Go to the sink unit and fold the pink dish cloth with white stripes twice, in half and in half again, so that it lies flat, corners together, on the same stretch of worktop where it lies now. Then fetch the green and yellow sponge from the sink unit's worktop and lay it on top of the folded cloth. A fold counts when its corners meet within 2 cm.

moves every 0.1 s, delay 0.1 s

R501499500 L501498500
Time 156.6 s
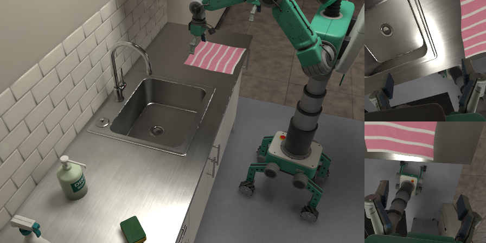C544 R602726704500600500546500589116e677631718 L518723615500600500546500589116e591639581

B504498502
B514494507
B527489514
L499500504 B540484521
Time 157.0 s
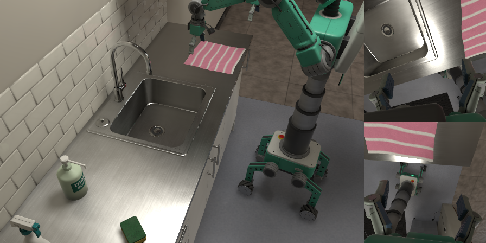C544 R597725706500600501544500590116e670631722 L514722614500600500544500590116e587639584

R499501505 B549480526
B554478528
B555478529
B551480527
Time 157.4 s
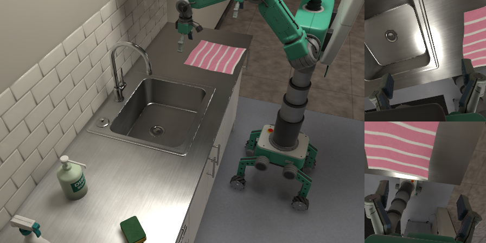C544 R576726717500600500538500592116e653631735 L500723620500600500538500593116e578639592

B544483523
B534487518
B521492511
hold
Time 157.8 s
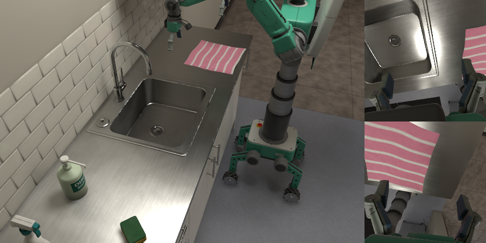C544 R558726725501600499532500595116e631631748 L488723623500600499532500595116e567639599

hold
hold
L501499498
hold
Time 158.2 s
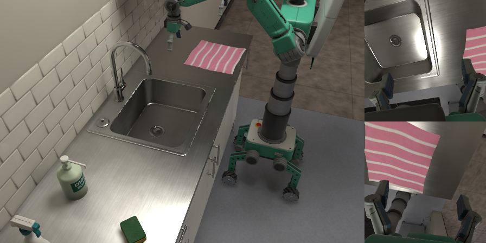C544 R558725723500600500532500595116e628631749 L488722621500600500532500595116e565639600

hold
hold
hold
hold
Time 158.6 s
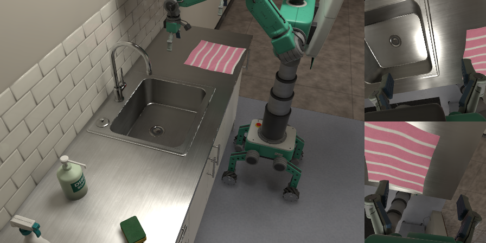C544 R557726724500600500532500595116e628631749 L488723622500600500532500595116e565639600

hold
hold
Le492504486
Le488506474
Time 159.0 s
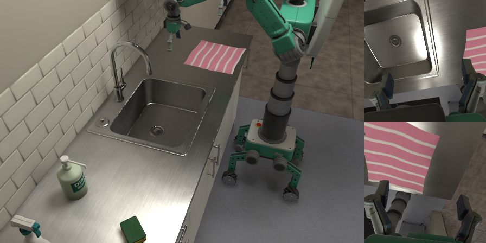C544 R557726724500600500532500595116e628631749 L488723622500600500532500595116e565639600

Le487508471
Le487510472
Le486511473
Le486513474
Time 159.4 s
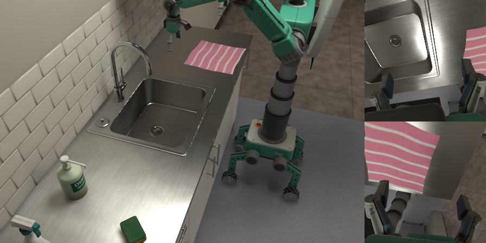C544 R557725724500600500532500595116e629631749 L488723622500600500532500595116e560642585

Le485516475
L502499500e485518476
Le486519478
Le485521479
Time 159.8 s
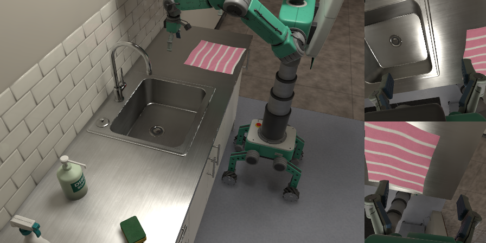C544 R557726724500600500532500595116e628631749 L488723622500600500532500595116e557646576

Le485523481
Le486524483
Le486525485
Le486526486
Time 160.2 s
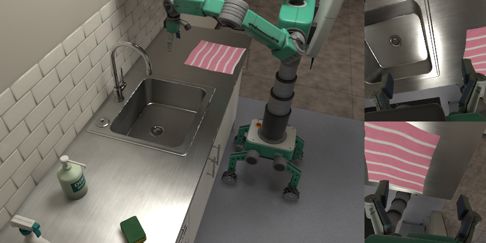C544 R557726723500600500532500595116e629631749 L488723622500600500532500595116e550657564

Le486526489
Le487527491
Le487528493
Le488528494
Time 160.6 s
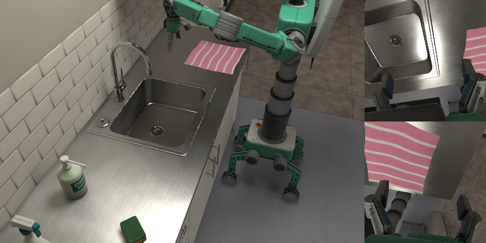C544 R557726723500600500532500595116e629631749 L488723622500600500532500595116e546665560

R501499501500500500460 L503499502500500500460e489526497
R500503502500500501460 L511502508500500500460e493518499
R498507503501500502460 L520506517500501501460e496507502
R496511505501501503500 L530509526500501501460e498501505
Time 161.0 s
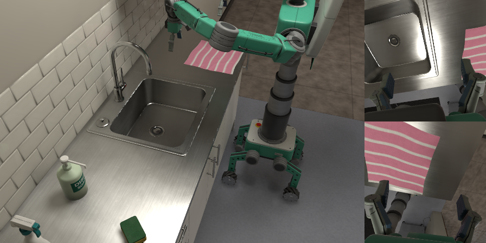C544 R557727724500600500532500595111e628631749 L490724624500600500532500595107e543675557

R494514506501501503460 L537512532500501501460e497499509
R494516506501500503460 L540514534500500500460e496500512
R493516506501500503460 L540513535501500500500e496499514
R493516506501501503460 L540514534501501500500e495501517
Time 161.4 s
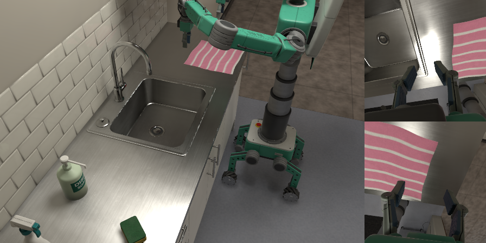C544 R553734726495600502533499595069e624633748 L508731639498600500532500595035e542674561

R493515505501501503466 L541514534
R494515505 L541514534
R494515506500500503500 L540513534500501501500e495499526
R493516506501501503500 L540513534e495501529
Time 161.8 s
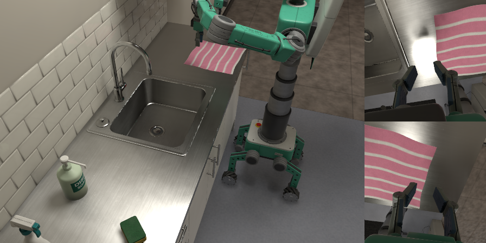C544 R550742728492600503533500594035e619636747 L525738654497600500534501594035e540673571

R493515506501501503500 L540514534e496501531
R493515505501500503500 L540514534501500500500e497500534
R493515505501500503500 L539514534e498501535
R493515505501501503500 L540514533501501500500e500502538
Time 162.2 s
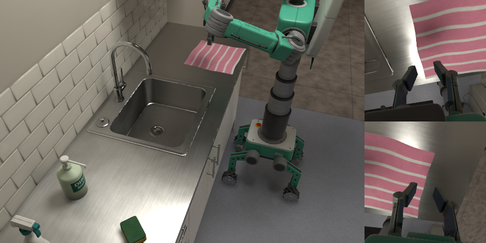C544 R546749731488599505534500594035e614639745 L541744668497600501534501594035e539672585

R493516506501501503500 L540514533501501501500e502503540
R493515505501500503500 L540513533e504503541
R494515505501500503500 L540513533501501500500e505505542
R493515505501501503500 L540514533501501500500e508506544
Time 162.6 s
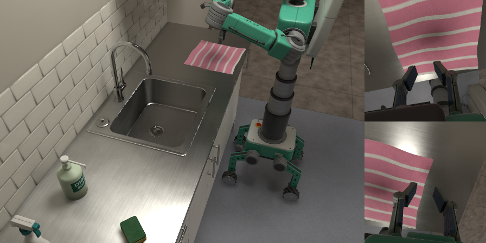C544 R543756733485599506535500594035e611642744 L556750681496600501535500594035e540673599

R493515504501501503500 L539515533e510507544
R493515504501501503500 L539514532e513508544
R493515504501500503500 L539514532501501501500e515509543
R493515504501500503500 L539515532e517513543
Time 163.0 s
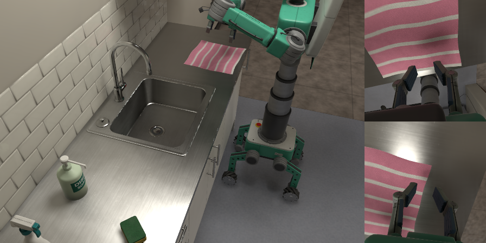C544 R539763735481598508536500593035e606645742 L573757696495600501535500594035e545675618

R493515505501501503500 L539517532e516520541
R493515504501501503500 L536522529e517523539
R493515504501500502500 L532527526501501501500e518523535
R494512502501500503500 L523527518e515520527
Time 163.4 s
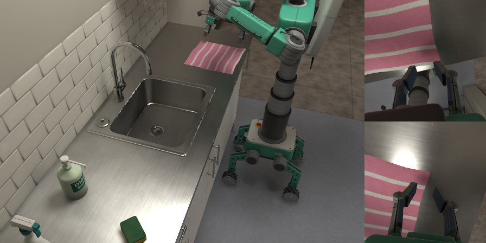C544 R536770738477597509537500593035e601650739 L589766710494600501536501593035e553682637

R496508501501501503500 L514523510e509515516
R498502499 L506513503e503510507
hold
L500499498
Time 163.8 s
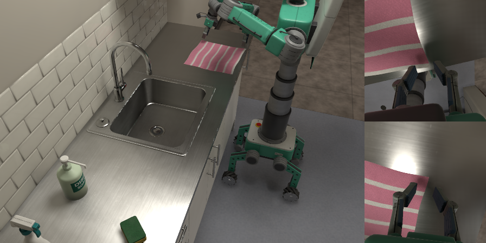C544 R534774738475596510537500593035e598653737 L595775714494600502537500593035e558688645

R501499499
hold
hold
R501498499
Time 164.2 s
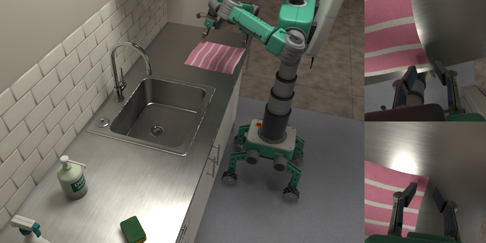C544 R534774738475596510537500593035e598653737 L594775714494600502537500593035e558688645

R502497498 L501497498
hold
hold
hold
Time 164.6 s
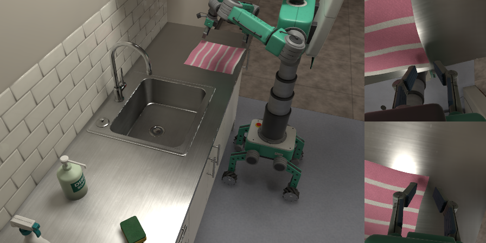C544 R534774738475596510537500593035e598652737 L595774714494600502537500593035e558688645

R499508498501500500500 L498509498501500501500
R499518498 L496519497501501501500
R499521498 L498521497
R499516498501499501492 L499517498500500500492e498513501
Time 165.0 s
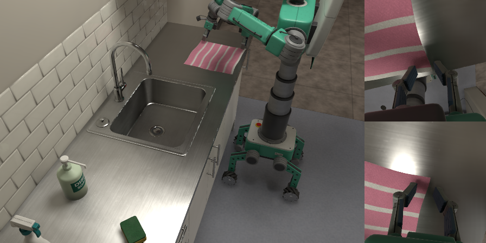C544 R534779738475596511537499593035e596655735 L593780713493600503538500593035e558689646

R501509498 L501509498e498510500
R502503497500500500483 L501505497501500500481
R501503498 L500505496
R500502498500500499490 L499505495500500500490
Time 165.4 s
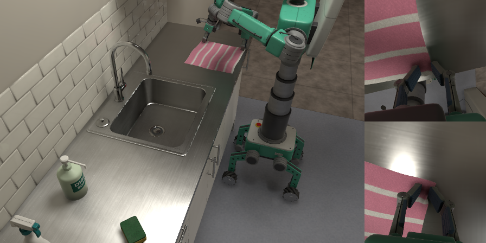C544 R534782737474596511537500593018e593658733 L594782713493600504537499593017e557692646

R500502497500500500490 L498504494499500500490
R499502496500500500495 L498504494499500501490
L498504494499500501495
R500502496 L498504494499500501495
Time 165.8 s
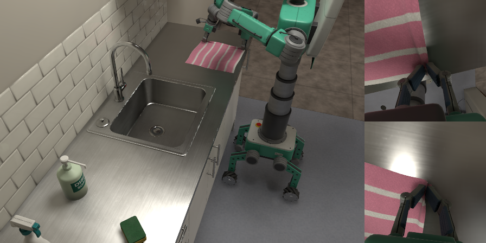C544 R533782737474596511537500593004e593658733 L593783712493600504537499593004e557692645

hold
hold
R500502498501500500490
hold
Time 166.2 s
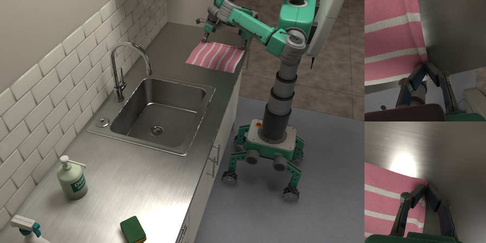C544 R533782736474596511537500593004e593658732 L593783712493600504537499593004e557691645

hold
hold
R499489495498500501500 L497491493500500500500
R496476489496500502500 L495478487e491487486
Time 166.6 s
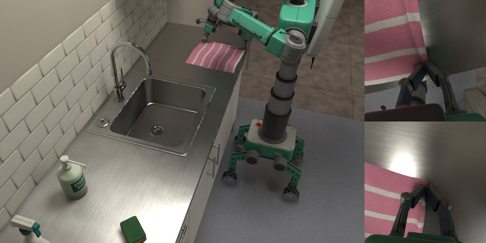C544 R533781736473596510537501593003e594657732 L592782711493600503537499593003e557690644

R493463481496500503500 L492464481501500499500e486480476
R491457473497500503500 L491458473501500499500e484475469
R488456468497500503500 L488457468501500500500e484474464
R485459465496500503500 L486460466501500500500e484476460
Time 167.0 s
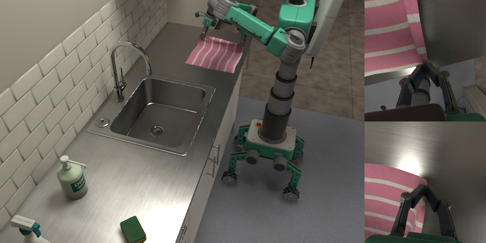C544 R529766727470595505537506593003e599650733 L589768703494600505537498593003e552683635

R484467462496500503500 L483468462501500499500e484481456
R482475458496500503500 L481476458501500499500e484485452
R481489454496500503500 L480489454e484493451
R480503453496500503500 L480502454501499499500e485501452
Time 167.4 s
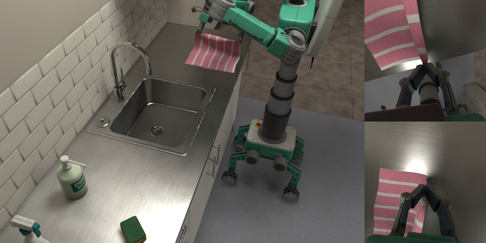C544 R522754711466594500537513592003e602646730 L581756686494600508537495593003e545673616

R482519458496500503500 L481519458e485511459
R485529465496500503500 L484529465e487517469
R490530475496500504500 L490529475500500500500e490518479
R494523484496500504500 L495522485501500500500
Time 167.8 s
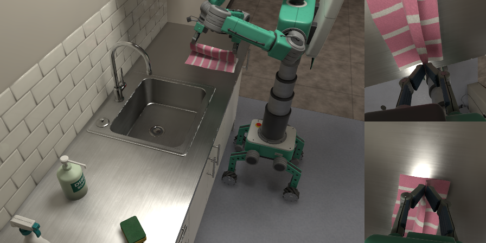C544 R513765692462592494536520591003e593657718 L572766668496599509537493593003e538678596

R499511494 L499511494
R502502500499499501500
R502498502
hold
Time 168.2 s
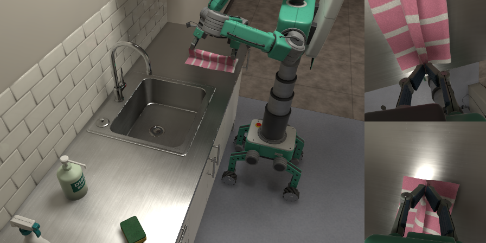C544 R512768690460591492535523591003e592659716 L572770666496599510537493593003e537680595

L501499500
hold
hold
R502498502 L501499501
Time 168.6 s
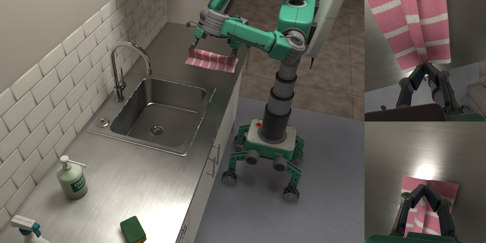C544 R512768691460591492535523591003e592659717 L572770666496599510537493593003e537680595

hold
hold
R501499500
hold
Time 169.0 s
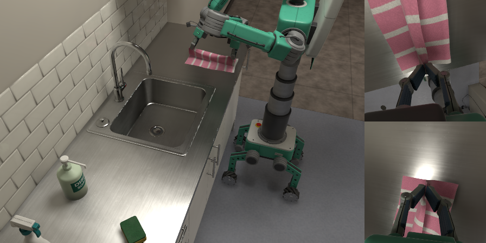C544 R513768691460591492535523591003e592659717 L572770667496599510537493593003e537680595

R503492505 L503492505
R507479514 L506480514
R510471523 L511468525e507487517
R512471529 L515463535e509486524
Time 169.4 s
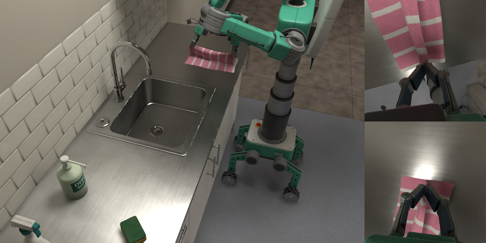C544 R514761696460591492535523591003e596654722 L574762672495599510537493593003e539676599

R513474533 L515465540e511487529
R513476536 L514470540e512490530
R512482532 L513480533e510496526
R510493523 L510493523
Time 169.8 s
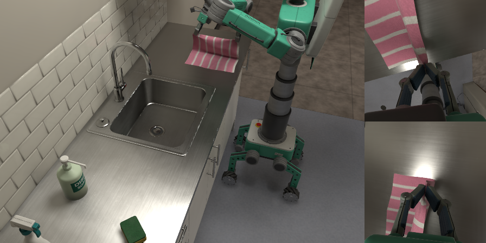C544 R519752709460591492535524591003e601647731 L579751687496599509537493593003e543671609

R504502509 L504503509
R498508494 L498508494
R493513479 L493515479
R489517467 L489525466e486513475
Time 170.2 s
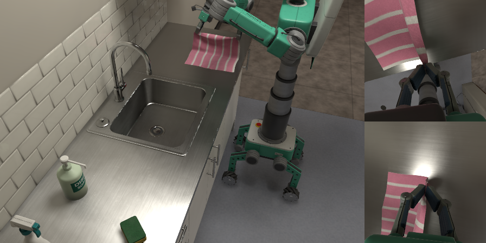C544 R520754711460591492535524591003e603647735 L580753689495599509537493593003e545671614

R488521462 L488530462e485517473
R488524463 L489529464e487516474
R491521470 L492523471
R494515478 L495516480
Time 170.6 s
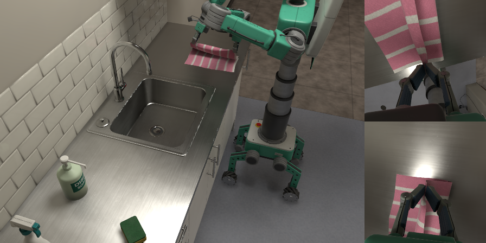C544 R514764696460591492535523591003e595654722 L574765674496599510537492593003e539677603

R497508487 L498508489
L500502497
R502499501
hold
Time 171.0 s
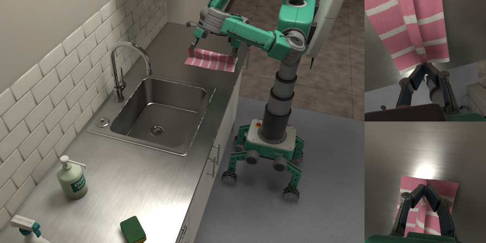C544 R513768691460591492535523591003e592659717 L573769670496599510537492593003e538679599

hold
hold
hold
hold
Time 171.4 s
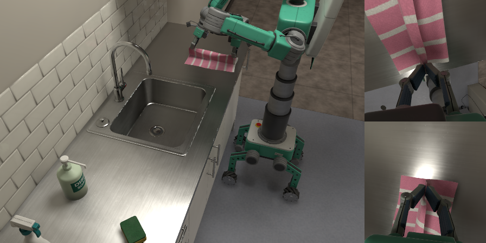C544 R513768691460591492535523591003e592659717 L573769670496599510537493593003e538679599

hold
hold
hold
hold
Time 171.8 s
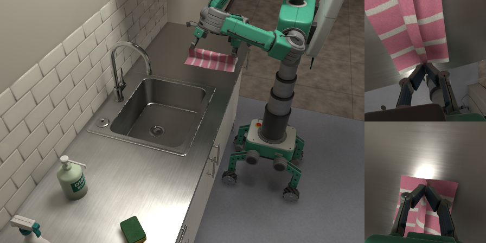C544 R513768691460591492535523591003e592659717 L573769670496599510537493593003e538679599

L502499501
Re497504507
Re496506512
Re496507517
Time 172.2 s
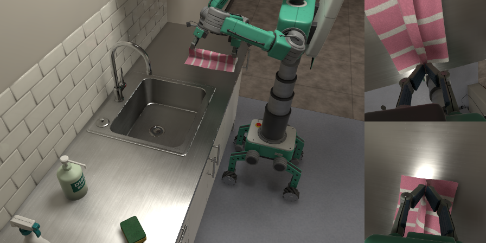C544 R513768691460591492535523591003e592659717 L573769670496599510537493593003e538679599

Re495509521
Re494510523
Re494511524
Re494514526
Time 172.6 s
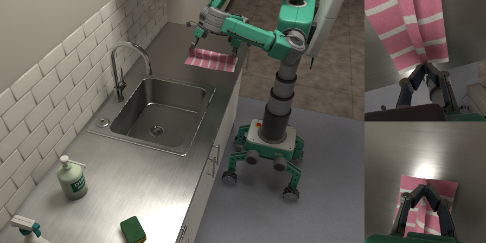C544 R513768691460591492535523591003e591661725 L573769670496599510537493593003e538679599

Re494517528
R502499500499500500500e494519528
R499498497499498500500e495518521 L500498501500497500500
R496499491499496500500e494517510 L499499500500494499500
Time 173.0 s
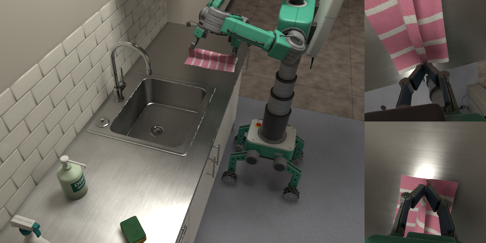C544 R513768691460591491535524591003e589666736 L573769670496599510536493593003e538679599

R494507482499496500500e490519495 L496507488
R492517475e487523482 L492518474500498500500
R492520473e487524477 L491523469
R493518477500500501513e490521480 L492520473500500500513
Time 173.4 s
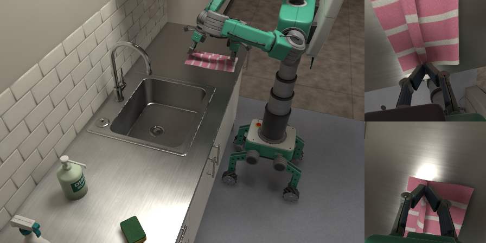C544 R509773683461591489531524592003e585674734 L570775663496599509531493595003e537681594

R497511485e493516488 L495512483
R500504494 L499505493
R501500500 L501501499
R501499501
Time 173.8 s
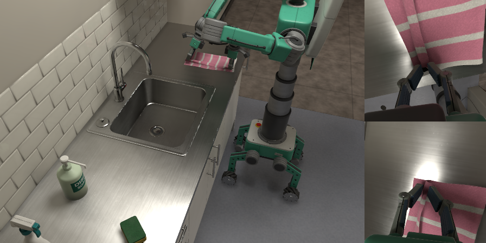C544 R507778677461591489531524592016e583679728 L568780657496599510531492595016e535684587

R501500499 L501500499
R501500497 L500500496
R499499491 L498499491
R497498485 L496499485
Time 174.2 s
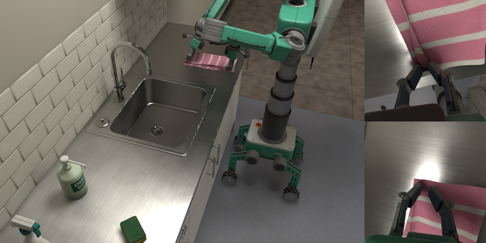C544 R507778677460591489531525592016e583680727 L568780656496599509531493595016e535685587

R496499482 L495499482e500502478
R496500482 L496500483e500503479
R497503488 L498503489e500505488
R500506496 L500506496
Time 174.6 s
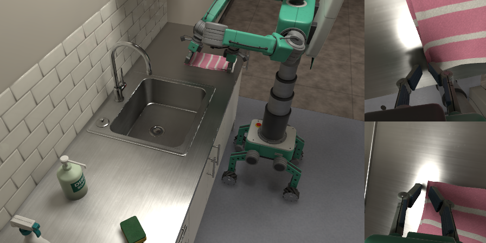C544 R504779668461591489531524592016e581684721 L565781648496599509531492595016e535685578

R501505501 L501505500
L501502502
R502494502 L501495502
R502486501 L501487501
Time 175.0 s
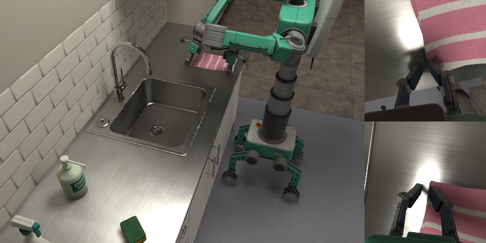C544 R504781668460591489531524592016e581685721 L565782648496600509531493595016e535686578

R501486501 L501487501
hold
hold
hold
